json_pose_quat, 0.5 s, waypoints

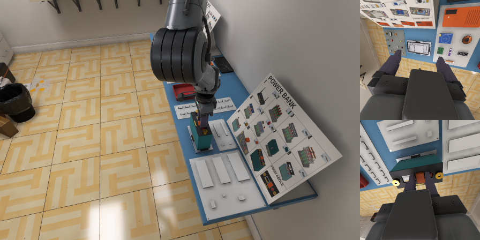R 61 -277 946, 0 0 -100, -30 -95 0, 28. L 325 329 1114, 20 30 -93, -41 -84 -35, 94. Base. Camera -316 -783 1622, 32 60 -73, 88 -48 0
{"right": {"position": [0.061, -0.277, 0.946], "rotation": [0.001, -0.988, 0.152, 0.000], "gripper": 0.028}, "left": {"position": [0.325, 0.329, 1.114], "rotation": [0.170, -0.957, 0.226, -0.065], "gripper": 0.094}, "base": [0.000, 0.000, 0.000]}

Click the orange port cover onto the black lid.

{"right": {"position": [0.042, -0.273, 0.999]}}
